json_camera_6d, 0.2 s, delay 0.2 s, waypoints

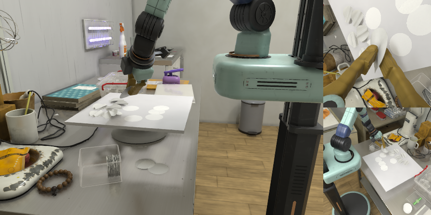R -85 -55 737, -26 56 79, 38 81 -45, 1. Camera 362, 0 -95 -31
{"arm": {"position": [-0.085, -0.055, 0.737], "rotation": [0.890, -0.180, 0.420, 0.376, 0.811, -0.449], "gripper": 0.001}}

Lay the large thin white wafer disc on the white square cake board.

{"arm": {"position": [-0.077, -0.076, 0.799], "rotation": [0.962, -0.128, 0.241, 0.239, 0.823, -0.515], "gripper": 0.000}}
